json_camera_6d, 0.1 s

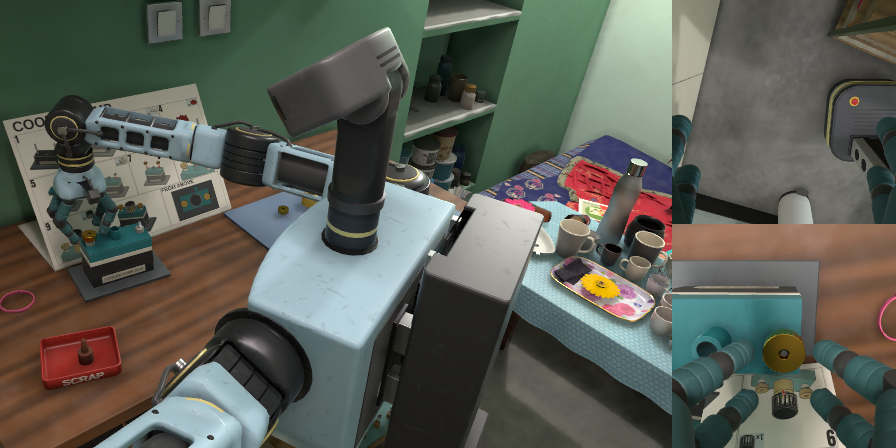R -471 7 1167, -11 83 55, -79 26 -55, 36, tips 19 -26 131, 19 26 131, -19 26 131, -19 -26 131. L -462 282 559, -11 83 55, 44 -45 77, 112, tips 19 66 131, 19 -66 131, -19 -66 131, -19 66 131. Base. Camera 811, 11 -83 -55
{"right": {"position": [-0.471, 0.007, 1.167], "rotation": [0.600, 0.496, -0.628, -0.793, 0.261, -0.550], "gripper": 0.036, "thumb": [0.019, -0.026, 0.131], "index": [0.019, 0.026, 0.131], "middle": [-0.019, 0.026, 0.131], "ring": [-0.019, -0.026, 0.131]}, "left": {"position": [-0.462, 0.282, 0.559], "rotation": [-0.892, -0.324, 0.317, 0.440, -0.454, 0.775], "gripper": 0.112, "thumb": [0.019, 0.066, 0.131], "index": [0.019, -0.066, 0.131], "middle": [-0.019, -0.066, 0.131], "ring": [-0.019, 0.066, 0.131]}, "base": [0.000, 0.000, 0.000]}

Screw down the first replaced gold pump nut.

{"right": {"position": [-0.477, 0.011, 1.161], "rotation": [0.889, 0.329, -0.318, -0.445, 0.455, -0.772], "gripper": 0.036, "thumb": [0.019, -0.026, 0.131], "index": [0.019, 0.026, 0.131], "middle": [-0.019, 0.026, 0.131], "ring": [-0.019, -0.025, 0.131]}, "left": {"position": [-0.462, 0.282, 0.559], "rotation": [-0.892, -0.324, 0.317, 0.440, -0.454, 0.775], "gripper": 0.112, "thumb": [0.019, 0.066, 0.131], "index": [0.019, -0.066, 0.131], "middle": [-0.019, -0.066, 0.131], "ring": [-0.019, 0.066, 0.131]}, "base": [0.000, 0.000, 0.000]}
